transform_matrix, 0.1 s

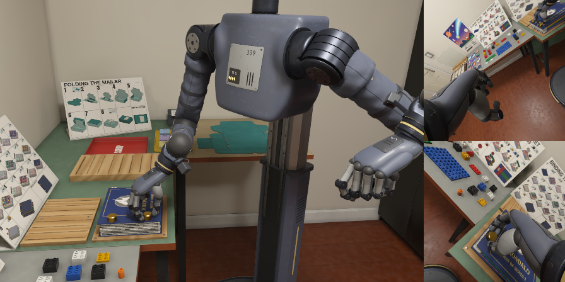R 377 -106 70, 0 0 -100, 95 -31 0, 22, tips 14 27 124, 24 66 125, 6 64 125, -10 42 56, -22 42 51. L 230 435 303, 0 0 -100, -88 48 0, 22, tips 16 -21 107, 17 -73 108, 6 -44 74, -10 -40 66, -21 -39 60. Base. Camera 823 685 631, -61 -71 -35, -76 65 2
right matrix: 0.310 0.951 0.000 0.377 0.951 -0.310 0.001 -0.106 0.001 -0.001 -1.000 0.070; gripper: 0.022; thumb: 0.014 0.027 0.124; index: 0.024 0.066 0.125; middle: 0.006 0.064 0.125; ring: -0.010 0.042 0.056; little: -0.022 0.042 0.051
left matrix: -0.475 -0.880 0.001 0.230 -0.880 0.475 0.000 0.435 0.000 -0.001 -1.000 0.303; gripper: 0.022; thumb: 0.016 -0.021 0.107; index: 0.017 -0.073 0.108; middle: 0.006 -0.044 0.074; ring: -0.010 -0.040 0.066; little: -0.021 -0.039 0.060
base: 0.000 0.000 0.000

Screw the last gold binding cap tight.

right matrix: -0.040 0.999 0.000 0.377 0.999 0.040 -0.001 -0.107 -0.001 0.000 -1.000 0.070; gripper: 0.035; thumb: 0.015 0.020 0.124; index: 0.024 0.072 0.125; middle: 0.006 0.072 0.125; ring: -0.010 0.041 0.060; little: -0.021 0.040 0.053
left ring: -0.010 -0.040 0.065
